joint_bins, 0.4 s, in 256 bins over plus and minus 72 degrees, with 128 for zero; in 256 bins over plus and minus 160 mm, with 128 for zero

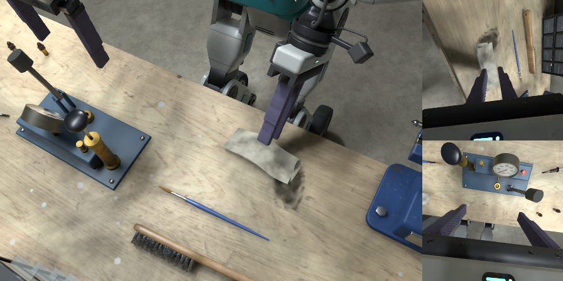R joints 123 20 -104 71 -60 98 -131, 507 -119 1070, 0 0 -100, 0 -100 0, 128. L joints -52 113 54 143 59 -66 168, 443 232 934, 63 -6 -77, 77 -8 63, 27. Torso joints 292. Camera 741 382 1580, -33 -33 -89, -51 85 -13

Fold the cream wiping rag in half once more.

128 128 128 128 128 128 128 255 138 131 133 122 157 123 114 61 128
